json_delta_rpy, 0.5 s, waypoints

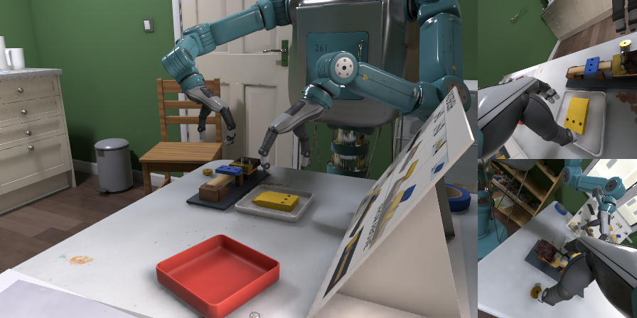R 498 -140 845, 0 0 -100, -15 99 0, 75, tips 15 2 124, 22 91 126, 4 92 125. L 546 125 839, 0 0 -100, -91 42 0, 74, tips 15 -2 124, 21 -91 125, 4 -91 125. Base. Camera 1188 586 1098, -70 -65 -30, -68 73 -2

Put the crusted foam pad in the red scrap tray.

{"right": {"position": {"x": -16.5, "y": 77.5, "z": -9.4}, "rotation": {"roll": -0.3, "pitch": 0.0, "yaw": 6.3}, "grip": 0.76, "thumb": {"thumb_x": 0.1, "thumb_y": 2.2, "thumb_z": 0.0}, "index": {"index_x": 0.0, "index_y": -1.1, "index_z": 0.0}, "middle": {"middle_x": 0.0, "middle_y": -0.3, "middle_z": 0.0}}, "left": {"thumb": {"thumb_x": 0.0, "thumb_y": 0.3, "thumb_z": 0.0}, "index": {"index_x": 0.0, "index_y": 0.5, "index_z": 0.0}, "middle": {"middle_x": 0.0, "middle_y": 0.2, "middle_z": 0.0}}}
